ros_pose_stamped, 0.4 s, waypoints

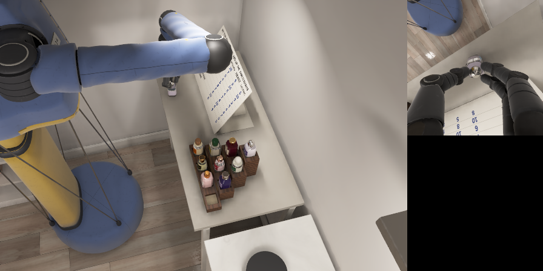R 546 158 86, 0 0 -100, 56 83 0, 23, tips 0 -23 176, 15 21 177, -15 23 178. Base. Camera 383 -1058 1456, 14 54 -83, 97 -25 1
pose: {position: {x: 0.5458, y: 0.1583, z: 0.0856}, orientation: {x: -0.294, y: -0.956, z: -0.001, w: 0.001}}
gripper: {position: 0.0225}
thumb: {thumb_x: 0.0000, thumb_y: -0.0229, thumb_z: 0.1756}
index: {index_x: 0.0152, index_y: 0.0209, index_z: 0.1770}
middle: {middle_x: -0.0152, middle_y: 0.0234, middle_z: 0.1777}
base: {forward: 0.0000, left: 0.0000, turn_left: 0.000}

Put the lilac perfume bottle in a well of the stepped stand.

pose: {position: {x: 0.5461, y: 0.1584, z: 0.0853}, orientation: {x: -0.294, y: -0.956, z: -0.001, w: 0.001}}
gripper: {position: 0.0015}
thumb: {thumb_x: 0.0000, thumb_y: -0.0121, thumb_z: 0.1730}
index: {index_x: 0.0152, index_y: 0.0132, index_z: 0.1751}
middle: {middle_x: -0.0152, middle_y: 0.0138, middle_z: 0.1761}
